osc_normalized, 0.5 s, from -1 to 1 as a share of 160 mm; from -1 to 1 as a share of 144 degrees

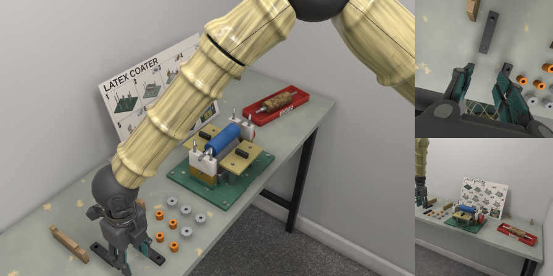R 767 18 58, 1 -1 -100, -27 -96 0, 50. Base. Camera 432 397 792, 29 -72 -63, -93 -37 0

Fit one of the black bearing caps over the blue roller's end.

[0.445, -0.009, -0.099, 0.001, 0.002, 0.000, 0.47, 0.000, 0.000, 0.000]
